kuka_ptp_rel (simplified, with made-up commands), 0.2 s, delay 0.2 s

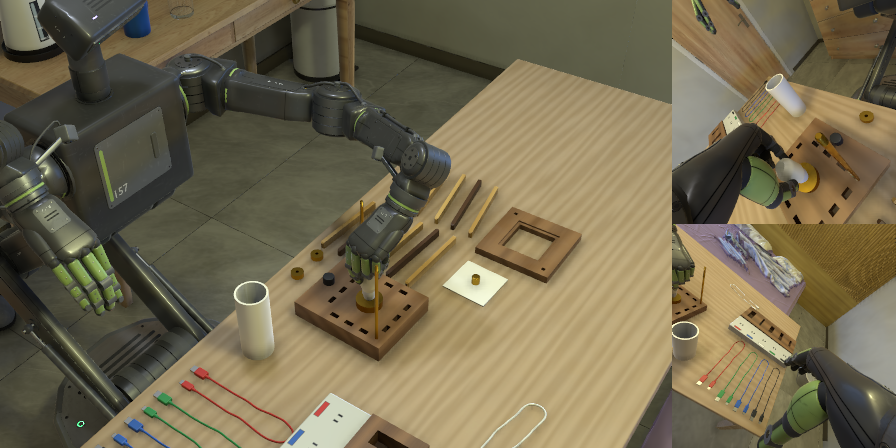R joints 7 115 30 117 -71 78 -142, 368 -327 306, 0 0 -100, 100 0 0, 96, tips 15 -12 123, 21 106 124, 4 106 125, -13 107 122, -28 104 102. L joints 90 17 -75 45 116 -93 -78, 568 85 112, 0 0 -100, 33 94 0, 15, tips 15 -25 125, 15 -67 125, 7 -44 73, -10 -40 66, -21 -39 59. Torso joints 257. Base. Camera 1195 -808 1128, -47 61 -64, 80 59 -3

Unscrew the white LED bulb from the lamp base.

R: PTP_REL {A1 0.00, A2 -0.26, A3 -0.22, A4 0.47, A5 -0.37, A6 -0.18, A7 0.29}
L: PTP_REL {A1 -0.50, A2 4.51, A3 -1.43, A4 7.90, A5 -0.01, A6 7.37, A7 9.97}
L: GRIP(0.4)
L: SET_middle({middle_x 0.0, middle_y -0.1, middle_z -1.7})
L: SET_ring({ring_x 0.0, ring_y 0.1, ring_z -2.6})
L: SET_little({little_x 0.6, little_y 0.0, little_z -1.2})
SET_torso({t1 2.9})
